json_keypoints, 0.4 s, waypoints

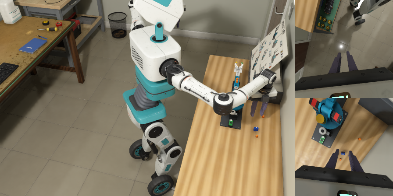R 432 -484 951, 0 0 -100, 95 -32 0, 41. L 398 419 1063, 0 0 -100, -99 16 0, 23. Base. Camera -533 -1307 2110, 27 69 -67, 92 -40 -4
{"right": {"points": [432.4, -484.2, 1071.3, 403.5, -474.1, 951.4, 461.0, -493.8, 951.3]}, "left": {"points": [398.3, 418.7, 1183.0, 377.3, 422.5, 1063.0, 419.4, 415.5, 1063.0]}, "base": [0.0, 0.0, 0.000]}

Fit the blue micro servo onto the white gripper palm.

{"right": {"points": [421.0, -520.0, 1033.3, 392.0, -510.6, 913.4, 449.5, -530.2, 913.3]}, "left": {"points": [398.0, 418.3, 1182.9, 377.3, 422.2, 1062.8, 419.6, 415.8, 1062.9]}}
